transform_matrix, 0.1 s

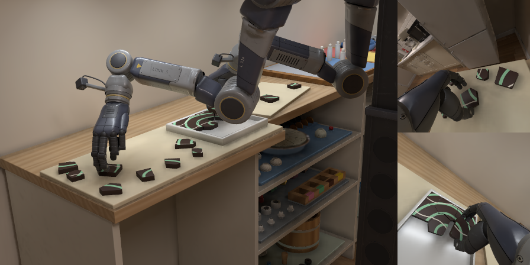R 437 -14 71, 2 -2 -100, 99 -11 2, 52, tips 15 13 124, 24 81 126, 7 80 125, -10 43 56, -22 42 51. L 424 418 44, -1 1 -100, 51 -86 -2, 55, tips 15 -11 125, 24 -82 126, 6 -82 125, -10 -40 66, -21 -39 59. Base. Camera -543 1140 532, 64 -69 -34, -74 -67 -4
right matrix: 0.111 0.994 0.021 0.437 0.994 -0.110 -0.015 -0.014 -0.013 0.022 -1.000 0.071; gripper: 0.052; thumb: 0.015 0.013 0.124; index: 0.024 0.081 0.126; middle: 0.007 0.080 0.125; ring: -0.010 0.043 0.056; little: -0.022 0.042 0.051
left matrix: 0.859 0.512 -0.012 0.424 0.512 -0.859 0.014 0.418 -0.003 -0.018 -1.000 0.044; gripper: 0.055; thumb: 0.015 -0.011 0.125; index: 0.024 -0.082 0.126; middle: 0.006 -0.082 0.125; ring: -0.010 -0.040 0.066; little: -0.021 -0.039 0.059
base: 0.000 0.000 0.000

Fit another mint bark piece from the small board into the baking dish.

right matrix: 0.135 0.991 0.018 0.435 0.991 -0.135 -0.006 -0.010 -0.003 0.019 -1.000 0.056; gripper: 0.037; thumb: 0.016 0.022 0.123; index: 0.023 0.077 0.125; middle: 0.006 0.074 0.124; ring: -0.010 0.042 0.056
left matrix: 0.859 0.512 -0.012 0.424 0.512 -0.859 0.015 0.418 -0.003 -0.019 -1.000 0.044
